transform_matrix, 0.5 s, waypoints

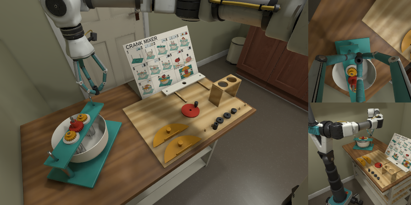R 651 -187 231, -1 0 -100, -93 37 1, 14, tips 0 -15 199, 11 6 199, -11 6 199. Base. Camera 216 132 616, 35 -62 -70, -89 -45 -5
matrix: -0.374 -0.928 -0.009 0.651 -0.928 0.374 -0.001 -0.187 0.004 0.008 -1.000 0.231; gripper: 0.014; thumb: 0.000 -0.015 0.199; index: 0.011 0.006 0.199; middle: -0.011 0.006 0.199
base: 0.000 0.000 0.000

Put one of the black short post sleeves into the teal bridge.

matrix: -0.374 -0.927 0.003 0.686 -0.927 0.374 -0.004 -0.174 0.002 -0.004 -1.000 0.231; gripper: 0.000; thumb: 0.000 -0.005 0.195; index: 0.000 -0.002 0.194; middle: 0.000 -0.002 0.194
base: 0.000 0.000 0.001
